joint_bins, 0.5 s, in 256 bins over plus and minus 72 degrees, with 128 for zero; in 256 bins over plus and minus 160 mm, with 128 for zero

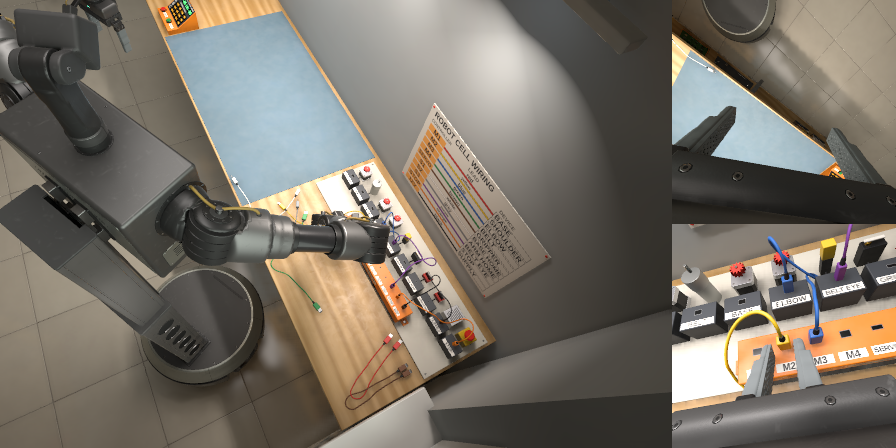R joints 62 42 -125 92 -6 -64 -40, 530 -393 80, 64 -33 -69, -45 -89 0, 24. L joints -15 128 20 129 -67 29 146, 368 436 513, 0 0 -100, 0 100 0, 110. Torso joints 926. Base. Camera -103 -584 1360, 42 18 -89, 59 -80 11

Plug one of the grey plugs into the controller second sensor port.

142 131 111 158 136 121 116 92 127 128 128 127 128 128 128 255 127 128 128 128
